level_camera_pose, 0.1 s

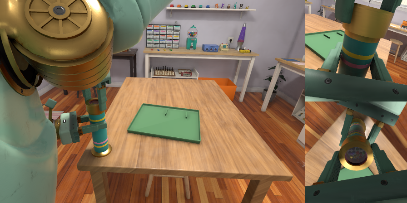R -174 250 471, -1 100 0, -84 0 55, 56. L -164 316 475, 92 0 40, 40 0 -92, 48. Camera 1192, 1 45 89, 100 -2 0
R457562368499600500416500555056 L459579369592500540540500408048

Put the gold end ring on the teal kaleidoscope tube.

R457563368499600499426500567050 L459579369592500540540500408043
